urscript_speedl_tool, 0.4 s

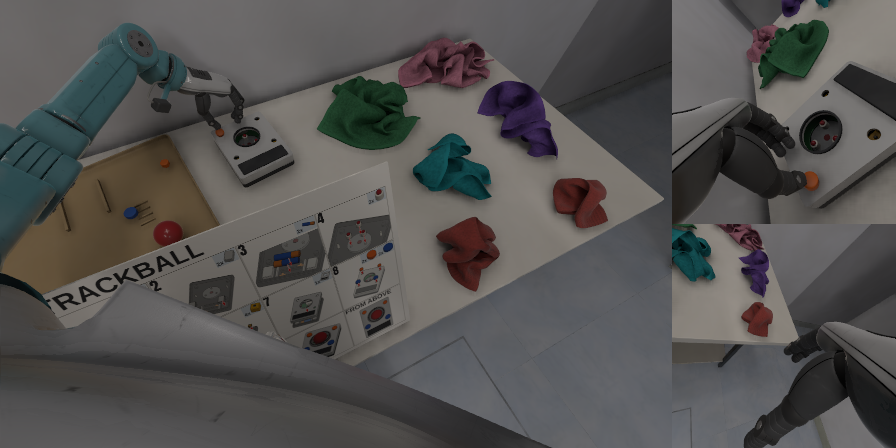R 499 381 105, 0 100 0, 34 0 94, 96, tips 15 -12 123, 21 106 124, 4 106 125. L -251 507 565, -1 100 4, -83 2 -56, 30, tips 15 -24 125, 24 -70 125, 6 -69 125. Base. Head 20 60. Camera 570, 0 87 50, 100 0 0

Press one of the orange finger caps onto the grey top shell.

speedl(in_tool([0.000, 0.000, 0.000, 0.00, 0.00, 0.00]), a=5) # right
rq_move(0) # right
set_thumb([0.000, 0.000, 0.000]) # right
set_index([0.000, 0.000, 0.000]) # right
set_middle([0.000, 0.000, 0.000]) # right
speedl(in_tool([0.000, -0.004, 0.011, 0.00, 0.00, 0.00]), a=5) # left
rq_move(176) # left
set_thumb([0.000, 0.000, 0.000]) # left
set_index([0.000, 0.000, 0.000]) # left
set_middle([0.000, 0.000, 0.000]) # left
set_base([0.000, 0.000, 0.000])
set_head([0.00, 0.00])
